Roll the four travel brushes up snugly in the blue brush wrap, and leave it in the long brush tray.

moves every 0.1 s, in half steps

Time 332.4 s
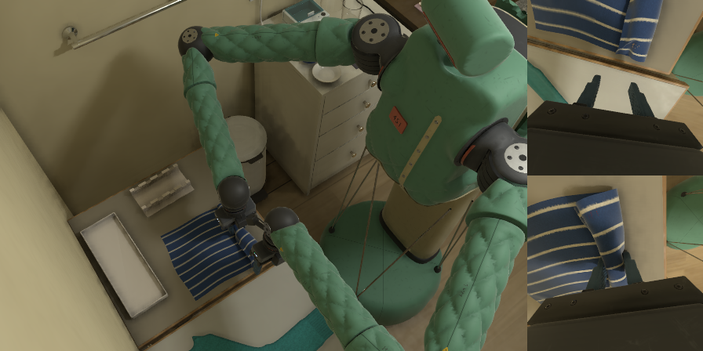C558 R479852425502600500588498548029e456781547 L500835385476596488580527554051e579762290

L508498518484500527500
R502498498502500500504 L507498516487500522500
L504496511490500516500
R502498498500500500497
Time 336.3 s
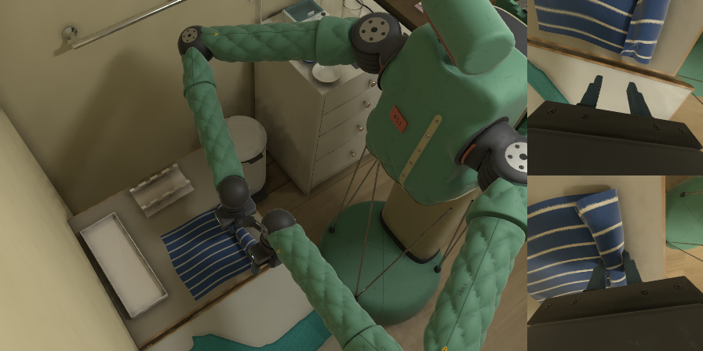C558 R479852425502600501588498548027e456780547 L497836383481598491581521554045e578761291

L478502481519500471500
R504496499500500500496 L475500482518500473497
R504498499500500500508 L477500484518500473500
L478500487519500471497
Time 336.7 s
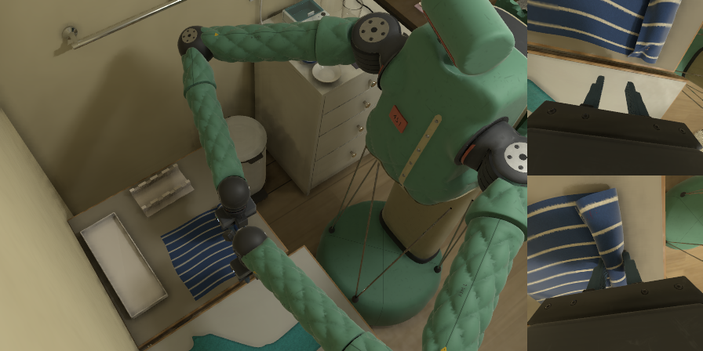C558 R479852425502600501588498548027e456781547 L490838379502600505583496555039e577763291

R502498500 L476502488517500471500
L476500490517500471497e466518523
L475500492519500471500e466520525
L473500494518500473497e462524530
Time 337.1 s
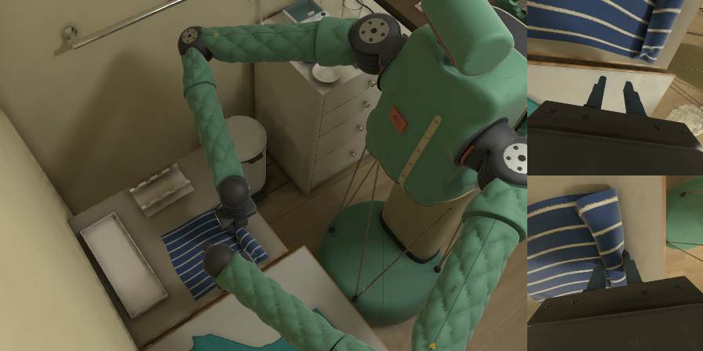C558 R479852425502600501588498548028e456781547 L484840376524595518579470553033e572766295

L469500503518500473500
L462502516516500473497
L452506530516500473500
L446508541516500473497
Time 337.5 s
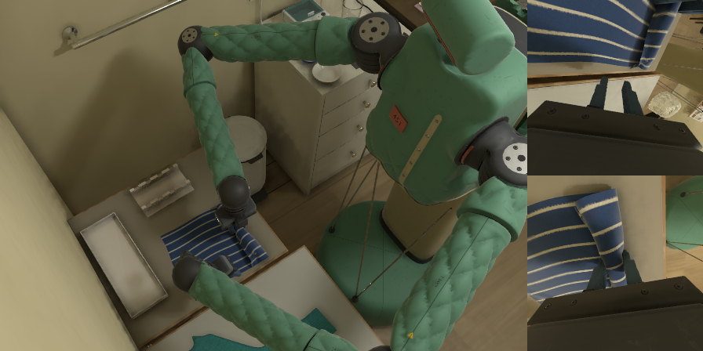C558 R479852425502600501588498548028e456780547 L475842379543585530571448548027e561772305

L446510549516500473500e419540584
L451508552516500475497e423536587
L459510554513500480500e434536583
L464510559509500486497e442534583
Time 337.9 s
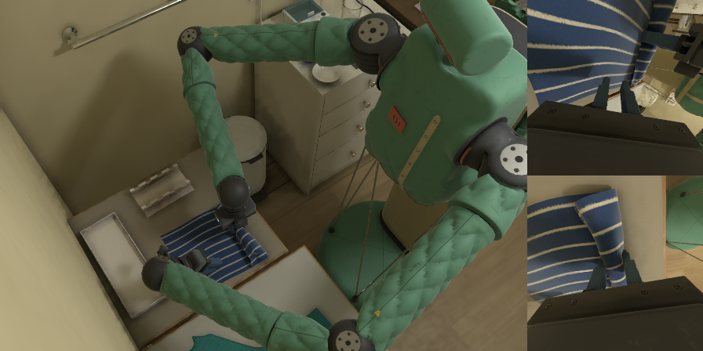C558 R479852425502600501588498548028e456781547 L463846390558571540559430540021e546779321

L467512562506500493500e447528580
L469512563503500497497e452522577
L475514554e457522570
L485514538500500498497e469520554
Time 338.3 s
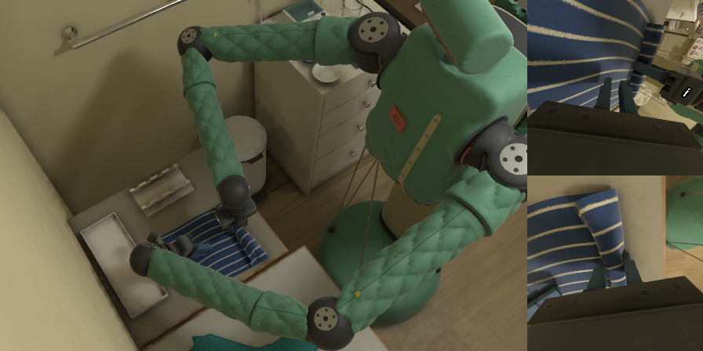C558 R479852425502600500588498548028e456780546 L456849404561567542555426538015e538783334

L494512519
L501510506502500500497
L502506498
L504504499500500502497
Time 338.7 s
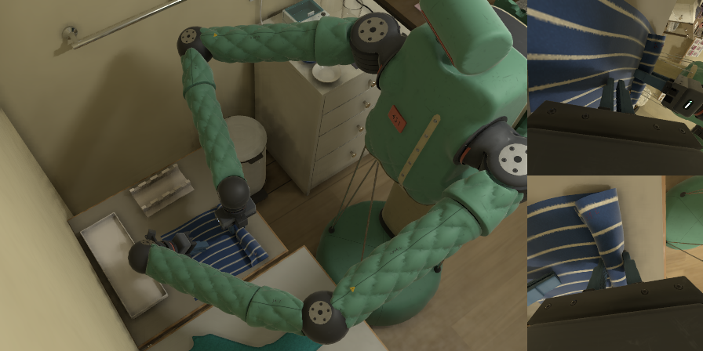C558 R479852425502600501588498548028e456781546 L455852406562566542555425537006e536785337

L504502501
L502498500
hold
hold
